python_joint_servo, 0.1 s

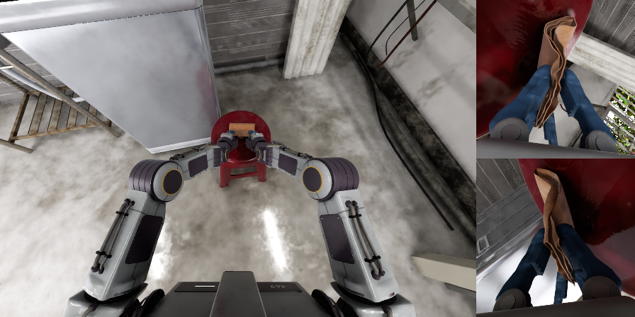R joints 100 -5 18 71 3 26 -98, 585 -59 473, 79 25 -56, -58 0 -82, 3. L joints 98 -9 22 67 8 25 -97, 585 29 474, 80 -24 -56, 57 0 82, 3. Torso joints 101. Base. Head 0 69. Camera 216 0 1118, 36 0 -93, 0 -100 0
right.servo_j([1.737, -0.096, 0.318, 1.241, 0.047, 0.459, -1.708])
right.gripper.move(0.003)
left.servo_j([1.705, -0.154, 0.388, 1.173, 0.148, 0.444, -1.692])
left.gripper.move(0.003)
torso.move(0.101)
base.move(0.000, 0.000, 0.000)
head.move(0.002, 1.200)

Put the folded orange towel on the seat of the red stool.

right.servo_j([1.737, -0.093, 0.315, 1.327, 0.046, 0.536, -1.702])
right.gripper.move(0.000)
left.servo_j([1.704, -0.149, 0.396, 1.259, 0.158, 0.521, -1.683])
left.gripper.move(0.000)
torso.move(0.099)
